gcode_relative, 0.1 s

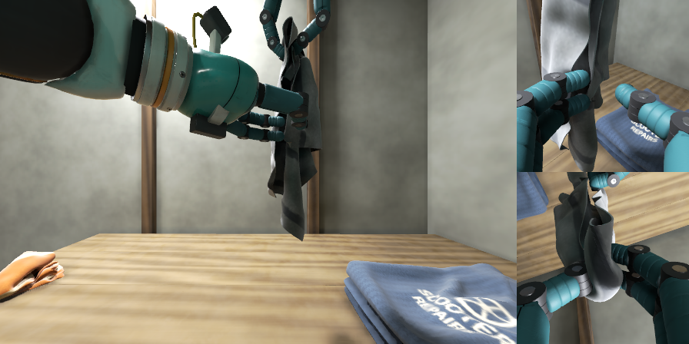R 479 -52 1311, 42 7 -91, 22 96 18, 0, tips 0 -5 141, 12 9 145, -12 8 145. L 444 -40 1182, 68 -73 -9, -73 -68 1, 21, tips 0 20 146, 12 -19 147, -12 -19 146. Base. Head 0 0. Camera 198 0 1115, 100 0 0, 0 -100 0

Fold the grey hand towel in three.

T2 G91 G1 X3.8 Y-3.7 Z0.0
